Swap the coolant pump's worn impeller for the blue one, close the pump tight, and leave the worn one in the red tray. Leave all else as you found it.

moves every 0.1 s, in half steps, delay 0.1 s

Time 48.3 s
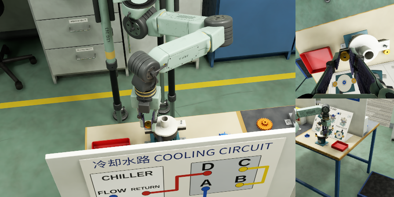C547 R487747454500600500599500485025e549707517

R500500500500412500500
R500500500500392500500
R500500500500390500500
R500500500500390500500e492460516
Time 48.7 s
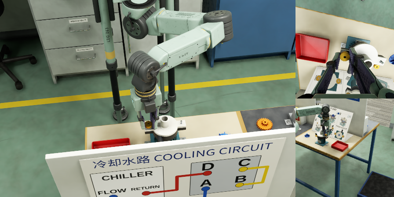C547 R487747454500600500592500538024e548703519

R500500500500392500500e496482507
R500500500500390500500e498492504
R500500500500388500500e502502501
R500500500500390500500e500500500
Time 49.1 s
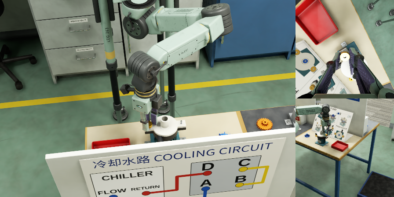C547 R487747454500600500537500593024e547698521

R500500500500390500500e499494502
R500500500500390500500e500500500
R500500500500388500500e500502500
R500498500500388500500e503508499
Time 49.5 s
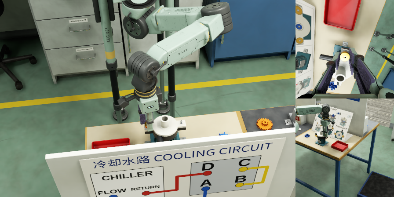C547 R488747454500600500461500592024e547698521

R500498500500390500500
R500498500500388500500e501502498
R500498500500388500500
R500500500500390500500e502502501
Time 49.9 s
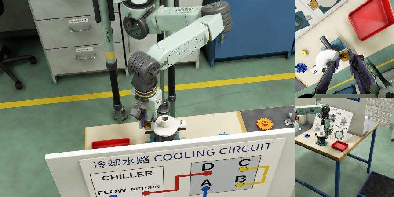C547 R488747454500600500407500536024e547698521

R500500500500390500500e500502500
R500500500500388500500e504510497
R500498500500388500500e502502501
R500500500500388500500e499496502
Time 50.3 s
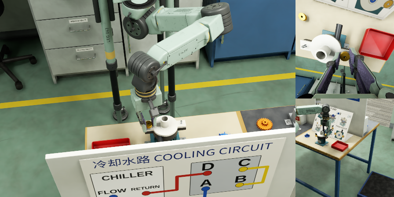C547 R488747454500600500409500459024e547698521

R500500500500388500500e500500500
R500500500500390500500e502500501
R500500500500388500500e503506499
R500500500500388500500
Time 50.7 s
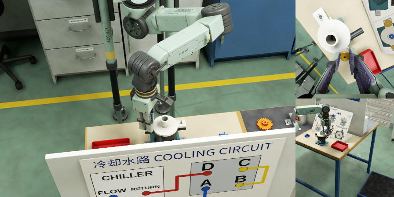C547 R488747454500600500466500406024e547698521

R500500500500396500500e494480508
R500500500500436500500
R500500500500472500500
hold
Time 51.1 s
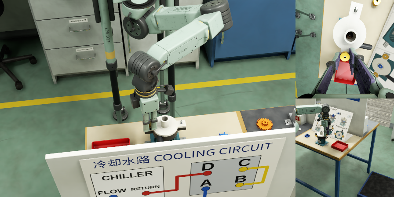C547 R488747454500600500533500405024e547696522

hold
R500500500500502500514
R500500500500504500509
R500500500500508500500
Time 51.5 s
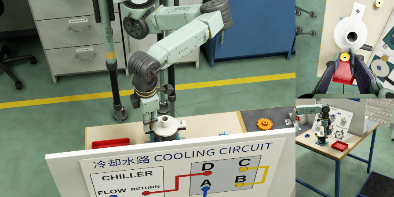C547 R488747454500600500535500406024e546695522

R500500500500518500500
R500500500500552500500
R500500500500588500500
R500500500500606500500
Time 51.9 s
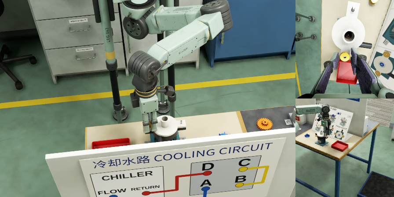C547 R488747454500600500517500401033e547697521

R498500499500612500500
R500502500500610500500e507538486
R500502500500612500500
R500500500498610499500e503516495
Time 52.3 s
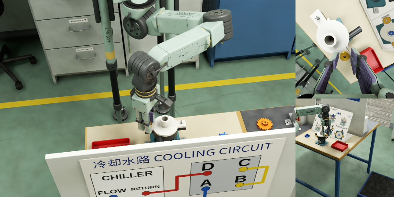C547 R487747454500600500443500418033e548704518

R500498500498612499500e500500500
R500498500500612500500
R500500500500610500500e498498499
R500502500500610500500
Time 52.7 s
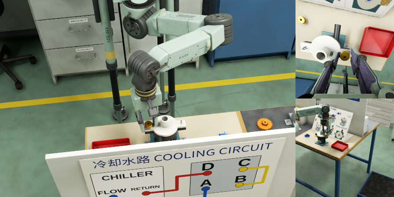C547 R488747454500600500401500483033e549707517

R502498501500612500500e500500500
R500500500500610500500e499494502
R500500500500610500500
R499502502500608500500e500500500
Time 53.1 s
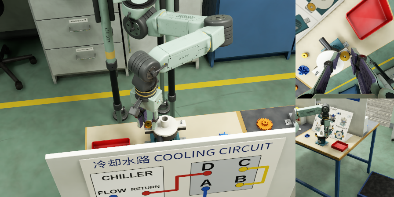C547 R488747454500600500419500559033e548707517

R500502500500610500500e499494502
R500500500500610500500
R500500500500612500500e500498500
R501502498500610500500
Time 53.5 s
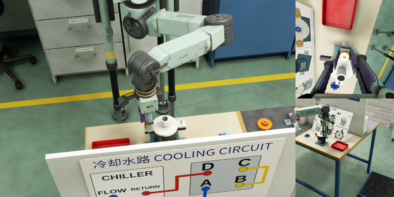C547 R488747454500600500485500599033e549707517

R502498501500610500500e500502500
R500500500500610500500e497494501
R501500498500612500500
R500500500500610500500e500498500
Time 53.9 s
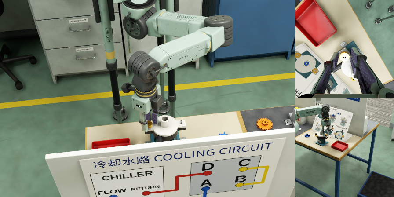C547 R488747454500600500561500580033e548707517

R500502500500610500500e501496503
R499498502500610500500
R499500502500604500500e499496502
R500500500500566500500e499484506
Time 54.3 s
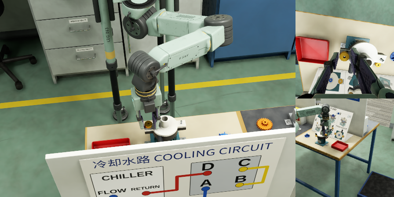C547 R488747454500600500599500513033e549708517

R500498500500526500500
hold
hold
R500502500500498500481
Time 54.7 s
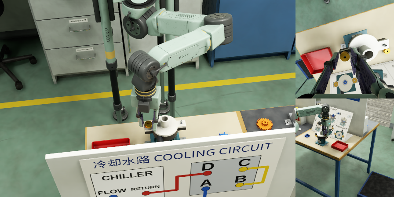C547 R487747454500600500598500482033e548706518

R502502501500496500500
R502502501500492500500
R500500500500482500500
R500498500500448500500
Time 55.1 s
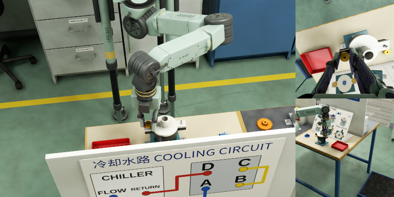C547 R488747454500600500599500485025e549706518

R500498500500412500500
R500498500500392500500e492460516
R501498498500388500500
R501498498501388498500e496484505
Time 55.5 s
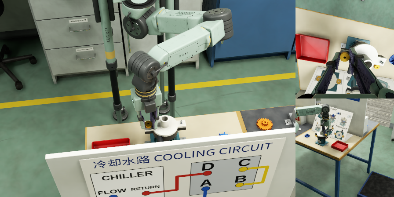C547 R487747454500600500593500538024e548701520

R503498499501390498500
R501498498500388500500e500500500
R501498498501388498500e498500499
R502496501501390498500e497494501
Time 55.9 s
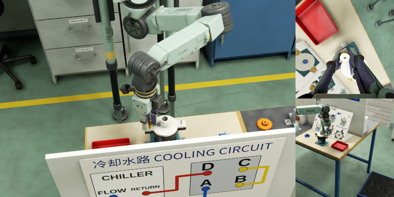C547 R487747454500600500537500593024e547698521

R502496501501388498500e500498500
R502496501501388498500e500500500
R502496501500388500500e501506498
R502496501500390500500
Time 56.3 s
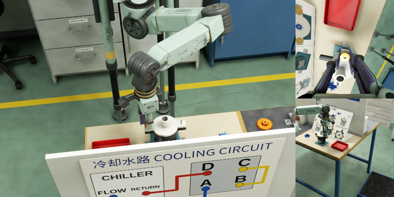C547 R487747454500600500460500592024e547698521

R502496501501390498500e499500497
R501496503501390498500
R501496503500390500500e500500500
R501496503500390500500e500502500
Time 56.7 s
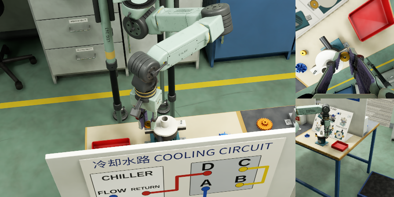C547 R488747454500600500406500535024e547698521

R501496503500388500500e502508496
R499496502500390500500e501502498
R499496502500390500500e499494502
R499496502500390500500e498498499
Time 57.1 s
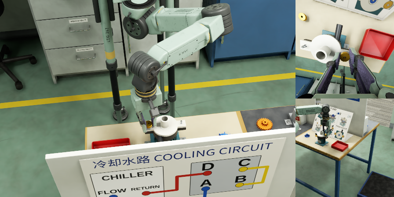C547 R488747454500600500409500458024e547699521

R499496502500388500500e499498502
R499496502500390500500e501506498
R497496501500388500500
R497498501500392500500e495482506
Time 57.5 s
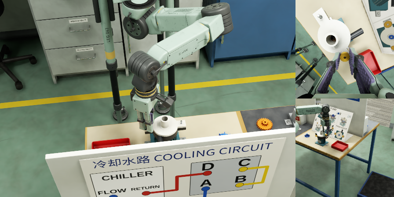C547 R488747454500600500467500406024e547699521

R498498499500398500500e500498500
R498498499500432500500
hold
R498498499499496502500
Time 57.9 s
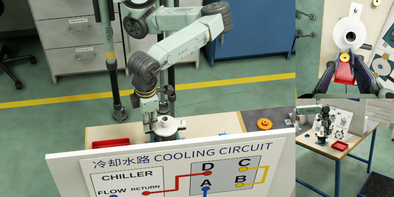C547 R488747454500600500533500406024e547697521

hold
R498498499500502500515
R498496499500502500509
R498496499499504502500
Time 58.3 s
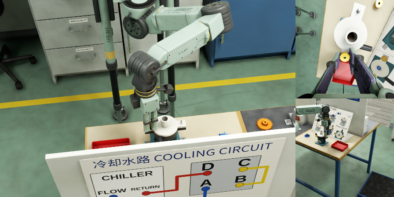C547 R488747454500600500535500406024e547697521

R500500500499508502500
R502502501500518500500
R500502500500552500500
R500500500500588500500
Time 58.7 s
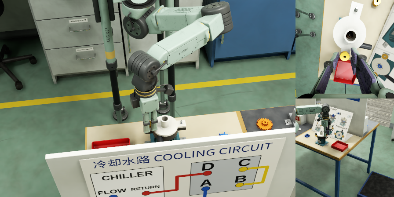C547 R487747454500600500529500404033e547698521

R500500500500608500500e506540483
R500500500500612500500
R500502500500612500500
R500502500500610500500e499514493
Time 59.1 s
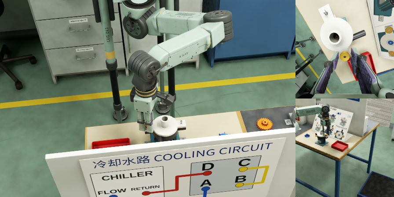C547 R487747454499600500460500408033e548705518

R500500500500610500500e498500499
R500500500498612499500
R500500500498612499500e498496499
R500500500500610500500
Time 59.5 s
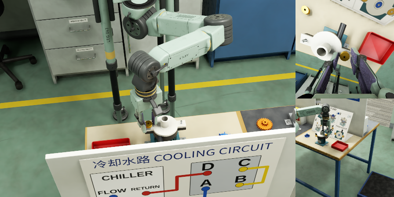C547 R487747454500600500407500465033e549707517

R500498500500610500500e499502497
R500502500500610500500e499494502
R500500500500612500500
R500498500500612500500e498498499
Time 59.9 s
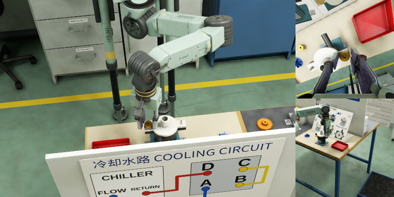C547 R487747454500600500409500541033e548707517

R500500500500610500500e498498499
R502500501500610500500
R501500503500612500500e501498503
R500502500500610500500e499494502
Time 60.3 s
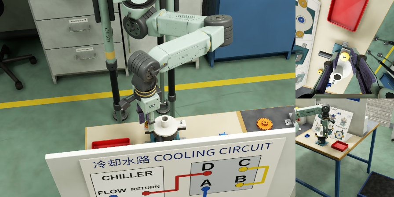C547 R488747454500600500466500594033e548708517

R500498500500610500500e500490504
R501500498500610500500e501496503
R501500498500610500500
R500500500500612500500e498498499
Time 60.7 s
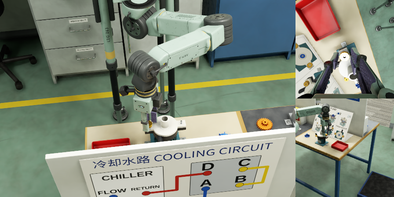C547 R488747454500600500543500590033e548706518

R500500500500608500500e500500500
R500498500500608500500e500500500
R498502499500612500500e500500500
R500502500500602500500
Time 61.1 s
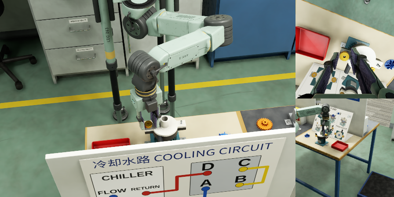C547 R488747454500600500595500532033e548707517

R499500502500566500500e501504498
R500500500500526500500
hold
hold
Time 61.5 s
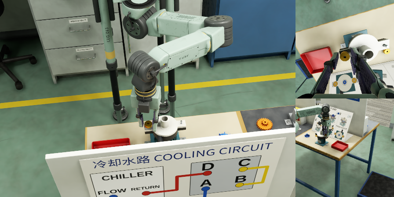C547 R487747454500600500599500483033e548707517

R500500500500498500481
R500500500500496500500
R499500502500492500500
R499500502500482500500
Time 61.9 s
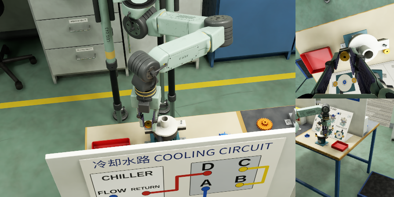C547 R487747454500600500599500484025e549707517

R499500502500448500500
R500500500500412500500
R500498500500394500500
R500498500500390500500
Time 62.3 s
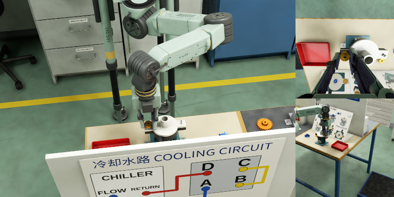C547 R487747454500600500598500519024e548705518

R500498500500390500500
R500498500500388500500e495476511
R500498500500390500500e497490505
R500498500500388500500e500502500
